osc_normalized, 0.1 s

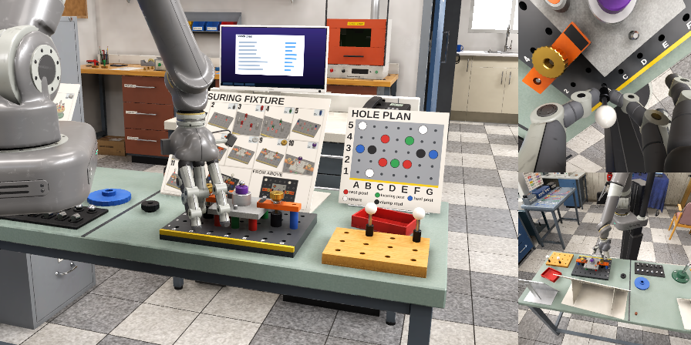R 344 284 49, 1 -4 -100, 26 -97 4, 10, tips 0 -18 175, 30 95 176, 0 15 178, -30 94 176. Base. Camera 237 -870 440, 20 94 -26, 98 -21 1

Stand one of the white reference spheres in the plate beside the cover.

[0.000, 0.002, -0.015, 0.000, -0.007, 0.000, 1.00, 0.000, 0.000, 0.000, 0.000, 0.000, 0.000, 0.000, 0.000, 0.000, 0.000, 0.000, 0.000, 0.000, 0.000, 0.000]
